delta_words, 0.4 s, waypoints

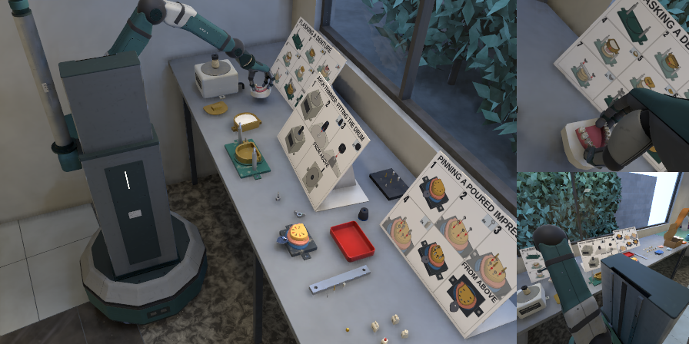R 11 1069 1775, 1 100 1, 91 -1 42, 38, tips 15 20 124, 21 68 124, 4 79 126. Base. Camera 1940, 0 66 75, 100 0 0

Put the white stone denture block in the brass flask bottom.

R left 6 up 50 near 24 tipaway 2 cw 3 tipright 1 close 15t499514497i500502501m501486496 B500500500
